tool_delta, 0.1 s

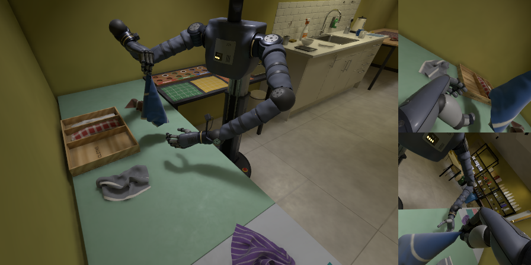R -229 331 881, 13 94 -33, 93 -22 -28, 0, tips 13 44 124, 20 51 126, 4 48 125, -12 47 122, -28 49 110. L -114 591 761, -67 24 71, 73 1 68, 52, tips 15 -13 124, 21 -80 126, 4 -81 125, -12 -81 122, -27 -83 110. Base. Camera 732, 1 61 79, 100 -2 0

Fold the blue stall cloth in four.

R500500500501490496501t504519492i499486494m501496497r500501500l501500500 L500500500500500500499t500500500i500500500m500500500r499500500l500500500 B500500500
